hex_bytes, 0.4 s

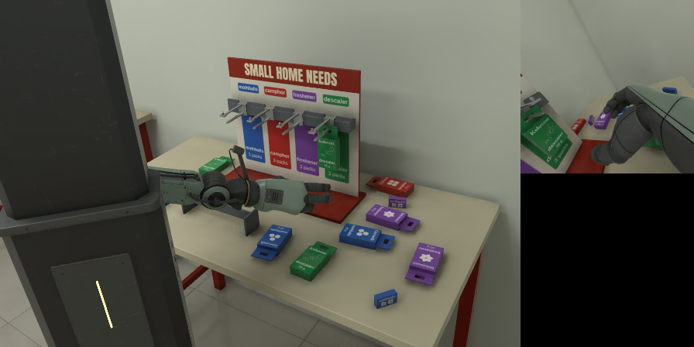R 70 619 1052, 52 44 74, 83 -4 -56, 72, tips 20 11 149, 31 101 150, 8 102 150, -13 48 79. Base. Camera 1522, -4 47 88, 100 9 0

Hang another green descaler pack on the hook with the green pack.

7868447A07F06BE7E95FA800800800800800800800800800800800800800800800
